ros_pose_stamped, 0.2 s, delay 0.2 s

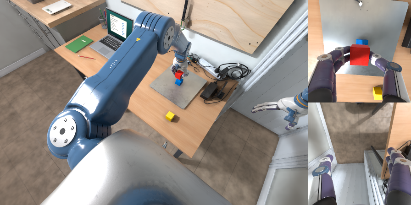R 659 -225 202, 0 0 -100, 0 100 0, 126, tips 0 -75 146, 12 74 147, -12 74 147. L 695 296 113, 17 1 -99, 1 -100 -1, 35, tips 0 26 145, 12 -26 146, -12 -26 146. Camera 132 43 767, 38 33 -87, 63 -77 -1
right_pose: {position: {x: 0.6588, y: -0.2250, z: 0.2017}, orientation: {x: 0.000, y: -1.000, z: 0.000, w: 0.002}}
right_gripper: {position: 0.1261}
right_thumb: {thumb_x: 0.0000, thumb_y: -0.0749, thumb_z: 0.1456}
right_index: {index_x: 0.0115, index_y: 0.0736, index_z: 0.1467}
right_middle: {middle_x: -0.0115, middle_y: 0.0736, middle_z: 0.1467}
left_pose: {position: {x: 0.6949, y: 0.2963, z: 0.1133}, orientation: {x: -0.996, y: -0.005, z: -0.086, w: 0.003}}
left_gripper: {position: 0.0351}
left_thumb: {thumb_x: 0.0000, thumb_y: 0.0262, thumb_z: 0.1450}
left_index: {index_x: 0.0115, index_y: -0.0260, index_z: 0.1463}
left_middle: {middle_x: -0.0115, middle_y: -0.0260, middle_z: 0.1461}

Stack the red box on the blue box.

right_pose: {position: {x: 0.6590, y: -0.2250, z: 0.2016}, orientation: {x: 0.000, y: -1.000, z: 0.000, w: 0.002}}
left_pose: {position: {x: 0.7060, y: 0.2877, z: 0.0924}, orientation: {x: -0.996, y: -0.004, z: -0.090, w: 0.003}}
left_gripper: {position: 0.0206}
left_thumb: {thumb_x: 0.0000, thumb_y: 0.0130, thumb_z: 0.1409}
left_index: {index_x: 0.0115, index_y: -0.0162, index_z: 0.1435}
left_middle: {middle_x: -0.0115, middle_y: -0.0168, middle_z: 0.1438}
